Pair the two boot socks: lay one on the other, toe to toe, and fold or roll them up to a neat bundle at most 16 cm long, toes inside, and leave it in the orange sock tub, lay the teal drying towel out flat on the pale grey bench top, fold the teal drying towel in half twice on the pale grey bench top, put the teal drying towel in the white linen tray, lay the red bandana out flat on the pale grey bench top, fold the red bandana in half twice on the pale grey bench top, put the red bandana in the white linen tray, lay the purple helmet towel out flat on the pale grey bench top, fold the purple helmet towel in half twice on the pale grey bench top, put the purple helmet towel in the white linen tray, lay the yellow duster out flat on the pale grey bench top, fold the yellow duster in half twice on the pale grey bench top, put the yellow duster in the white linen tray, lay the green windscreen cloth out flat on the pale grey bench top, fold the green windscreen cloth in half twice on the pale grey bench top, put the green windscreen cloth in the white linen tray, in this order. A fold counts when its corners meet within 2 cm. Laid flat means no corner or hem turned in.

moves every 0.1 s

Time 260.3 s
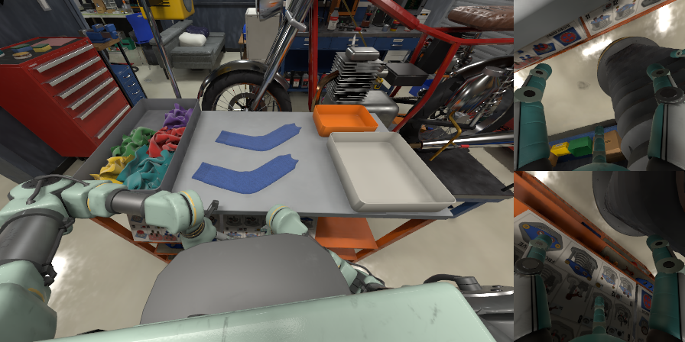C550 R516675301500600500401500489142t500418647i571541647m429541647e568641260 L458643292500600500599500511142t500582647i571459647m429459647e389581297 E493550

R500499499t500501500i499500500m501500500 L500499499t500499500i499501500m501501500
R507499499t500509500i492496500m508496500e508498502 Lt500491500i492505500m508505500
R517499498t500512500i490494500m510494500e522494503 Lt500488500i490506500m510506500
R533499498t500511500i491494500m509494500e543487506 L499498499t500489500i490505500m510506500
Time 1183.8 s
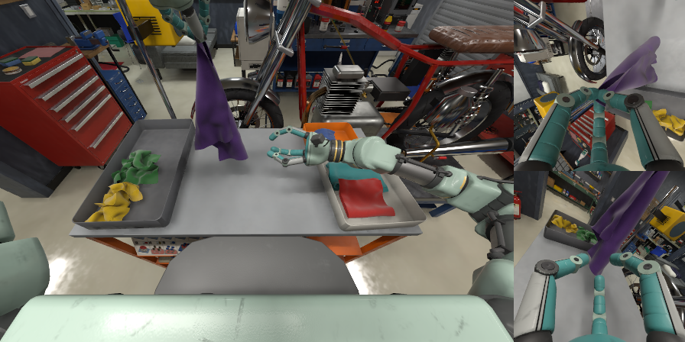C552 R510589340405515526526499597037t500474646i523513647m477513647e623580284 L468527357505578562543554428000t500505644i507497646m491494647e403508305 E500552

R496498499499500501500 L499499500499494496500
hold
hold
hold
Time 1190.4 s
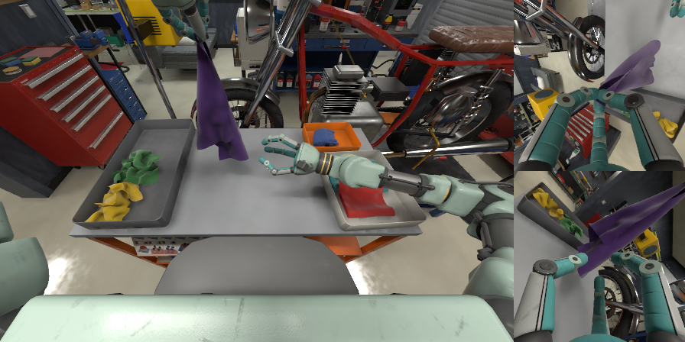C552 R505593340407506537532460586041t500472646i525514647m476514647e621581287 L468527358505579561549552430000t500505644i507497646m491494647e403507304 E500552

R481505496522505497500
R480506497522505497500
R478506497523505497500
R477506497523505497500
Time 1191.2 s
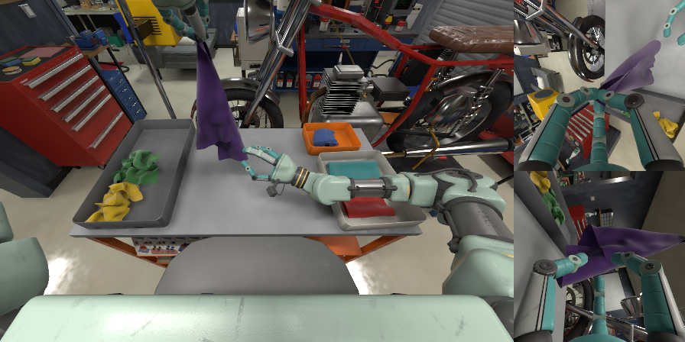C552 R492598339411491545535422552041t500472646i525514647m475514647e609585298 L468527358505579561549552430000t500505644i507497646m491494647e403507304 E500552

R469505504513503498500
R466505509
R468503511
R474502509
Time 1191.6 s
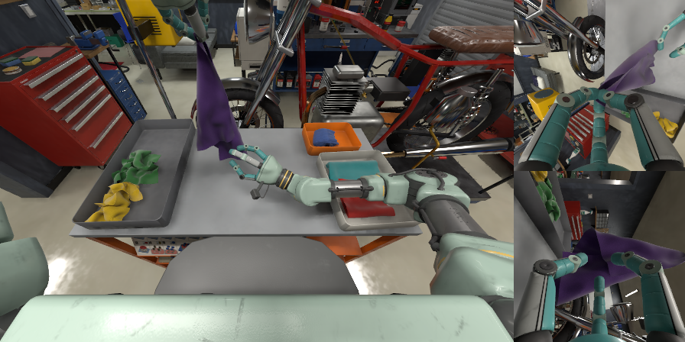C552 R480600342412486546534414539041t500472646i525514647m475514647e599590303 L468527358505579561549552430000t500505644i507497646m491494647e403507304 E500552

R484500505500500500500
hold
hold
hold
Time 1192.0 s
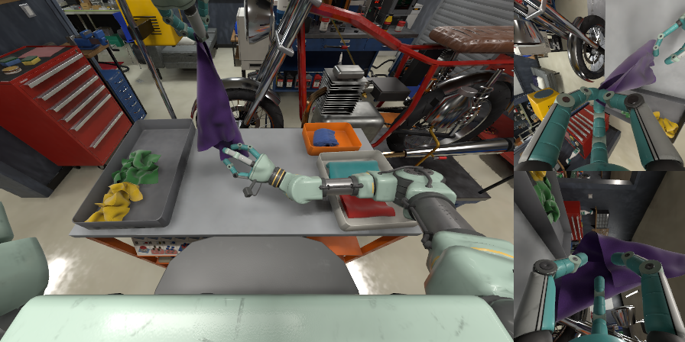C552 R476600343412486546534414539041t500472646i525514647m475514647e595591305 L468527358505579561549552429000t500505644i507497646m491494647e404507304 E500552

hold
hold
hold
hold
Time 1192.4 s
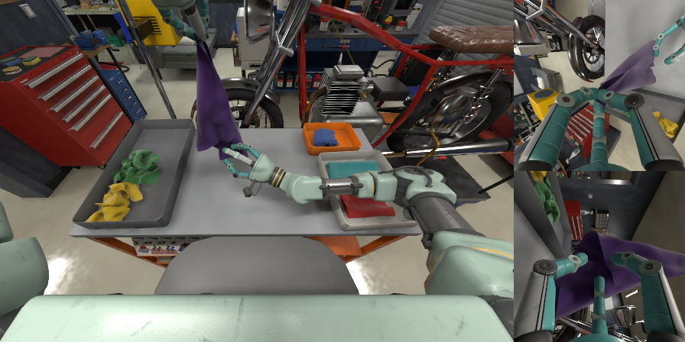C552 R476600343412486546534414539041t500472646i525514647m475514647e595591305 L468527358505579561549552430000t500505644i507497646m491494647e404507304 E500552

R501499499
hold
hold
R501498498
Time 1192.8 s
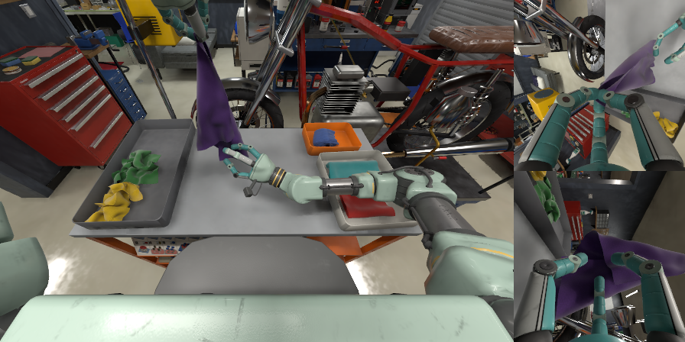C552 R477600344412486546534414539041t500472646i525514647m475514647e595591305 L468527358505579561549552429000t500505644i507497646m491494647e404507304 E500552

hold
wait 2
R498498501
R496498503
R493498507
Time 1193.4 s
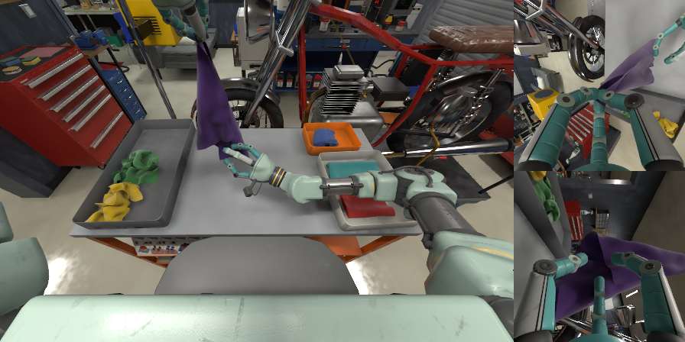C552 R476600344412486546534414539041t500472646i525514647m475514647e595591305 L468527358505579561549552430000t500505644i507497646m491494647e403507304 E500552

R491498509
R489497510
R489495509
R492491506
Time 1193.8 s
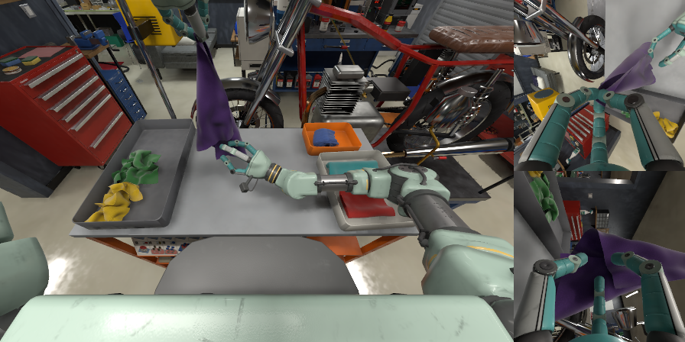C552 R474600347412486546534414539041t500472646i525514647m475514647e592591307 L468527358505579561549552430000t500505644i507497646m491494647e404507304 E500552

R495487503
R498485501
R499484499
R500483498
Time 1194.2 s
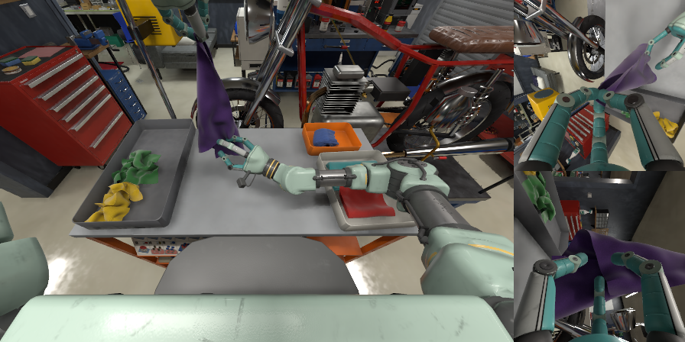C552 R472596349412486546534414539041t500472646i525514647m475514647e591587309 L468527358505579561549552429000t500505644i507497646m491494647e404507304 E500552

R501484497
R501486497
R501489497
R501492497
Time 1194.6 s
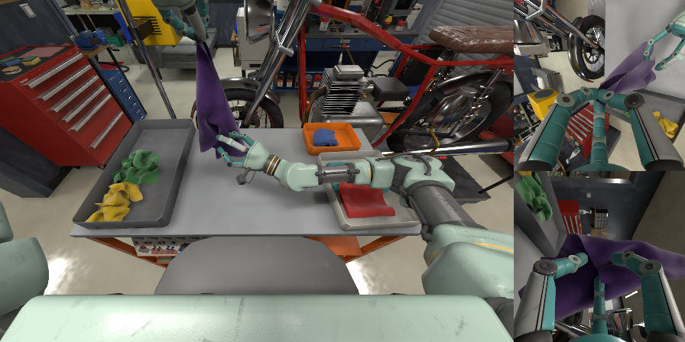C552 R472592348412486546534414539041t500472646i525514647m475514647e592584310 L468527358505579561549552430000t500505644i507497646m491494647e404507304 E500552

hold
hold
hold
hold
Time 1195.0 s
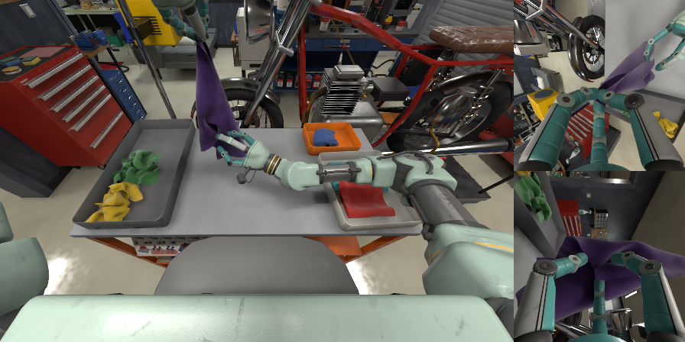C552 R473591348412486546534414539041t500472646i525514647m475514647e592583310 L468527358505579561549552430000t500505644i507497646m491494647e404507304 E500552

hold
hold
hold
hold
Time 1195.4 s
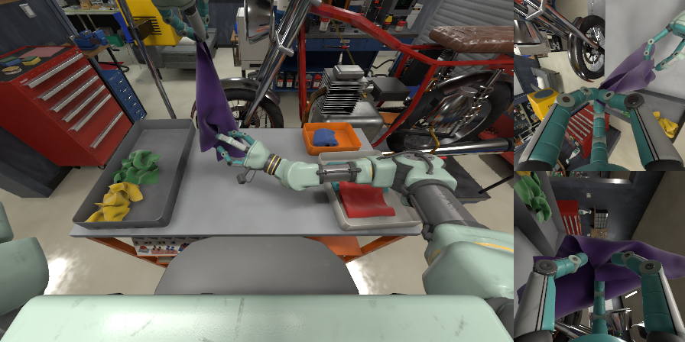C552 R473591348412486546534414539041t500472646i525514647m475514647e592583310 L468527358505579561549552429000t500505644i507497646m491494647e404507304 E500552

hold
hold
hold
hold
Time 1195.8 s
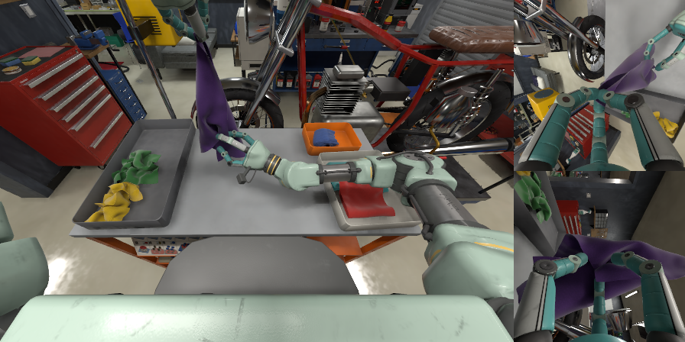C552 R473591348412486546534414539041t500472646i525514647m475514647e592583310 L468527358505579561549552430000t500505644i507497646m491494647e404507304 E500552

hold
Rt500501500i499499500m501499500
R501498500500497499500t500505500i495497500m505497500
R502497502499495498500
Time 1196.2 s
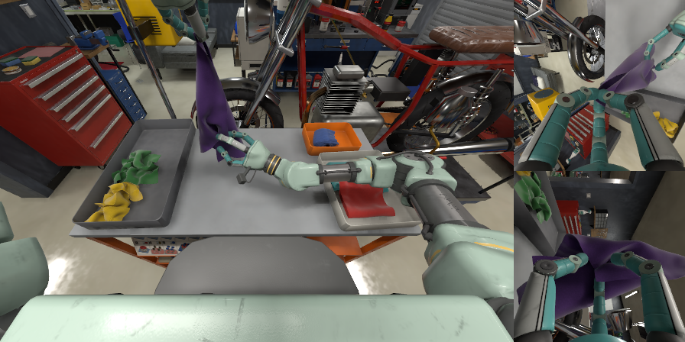C552 R473591348412486546534414539038t500473646i524514647m477513647e592583310 L468527358505579561549552430000t500505644i507497646m491494647e404507304 E500552

R503496504499493497500t500505500i495497500m505497500
R504495504499492496500t500505500i495497500m505497500
R504495503499491496500t500501500i498499499m502499499
R504495503498492496500t500505498i493496497m507496497
